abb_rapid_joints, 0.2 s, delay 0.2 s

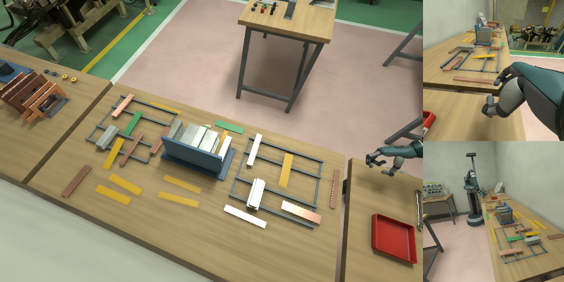R joints -41 53 104 -29 53, 525 445 83, -1 63 -78, 100 1 0, 18, tips 17 24 106, 17 70 108, 6 44 74. Torso joints 743. Base. Camera 867 1063 842, 30 -40 -87, -81 -59 -1
MoveAbsJ [-40.5,53.5,103.9,-28.6,53.3], vmax, fine, tool0;
g_MoveTo 17.5;
Set_thumb [17.0,24.1,106.2];
Set_index [17.1,69.8,107.7];
Set_middle [6.4,43.6,74.3];
Set_torso [743.4];
Set_base [0.0,0.0,0.0];

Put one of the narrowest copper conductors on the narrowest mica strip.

MoveAbsJ [-41.5,64.5,78.9,-8.8,43.8], vmax, fine, tool0;
g_MoveTo 17.1;
Set_thumb [17.0,23.8,106.5];
Set_index [17.1,69.9,107.8];
Set_middle [6.4,43.6,74.4];
